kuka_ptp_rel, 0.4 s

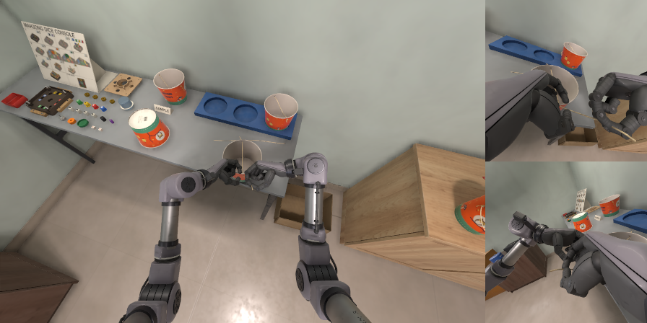R joints 18 -4 103 68 -104 9, 442 -22 1005, -59 64 -49, 73 68 1, 0, tips 15 41 108, 21 49 109, 5 44 65, -12 42 57, -28 40 52. L joints 9 0 99 -137 73 -159, 493 8 972, -13 -79 -59, -99 3 17, 4, tips 16 -33 109, 22 -60 110, 5 -43 74, -11 -40 66, -27 -38 59. Torso joints 502. Base. Head 0 62. Camera 225 0 1596, 47 0 -88, 0 -100 0

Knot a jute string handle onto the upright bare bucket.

R: PTP_REL {A1 0.32, A2 0.15, A3 -0.33, A4 0.35, A5 -0.36, A6 -0.24}
L: PTP_REL {A1 0.43, A2 -0.67, A3 -0.27, A4 -0.98, A5 -0.23, A6 -2.81}
L: GRIP(4.0)
